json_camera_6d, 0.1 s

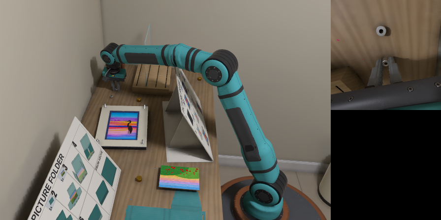R -257 -114 1733, -1 68 73, -99 -11 9, 14. Base. Camera 1001, 4 -79 -61
{"arm": {"position": [-0.257, -0.114, 1.733], "rotation": [-0.148, 0.723, -0.675, -0.989, -0.115, 0.094], "gripper": 0.014}, "base": [0.000, 0.000, 0.000]}

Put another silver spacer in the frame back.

{"arm": {"position": [-0.254, -0.134, 1.714], "rotation": [-0.148, 0.723, -0.675, -0.989, -0.115, 0.094], "gripper": 0.000}, "base": [0.000, 0.000, 0.000]}
